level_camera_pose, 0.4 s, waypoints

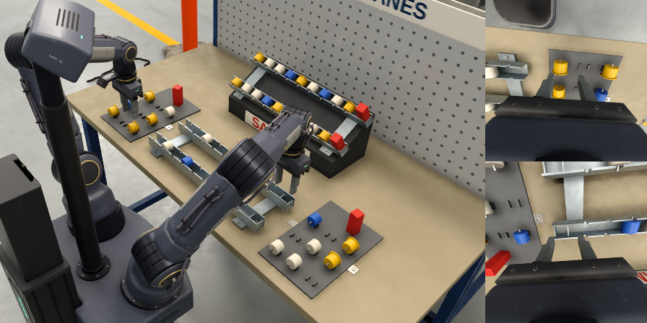R 163 942 1020, 0 100 0, -68 0 73, 46. L -330 941 1351, 1 100 -1, -68 1 73, 46. Base. Camera 1025, 3 65 76, 100 -4 0
R541736505500600500432500573046 L417735588501600499432501573046 B500500500

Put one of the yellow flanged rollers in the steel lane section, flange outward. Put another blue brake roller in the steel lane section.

R561741484500600500432500574046 L397740607500600500432500573046
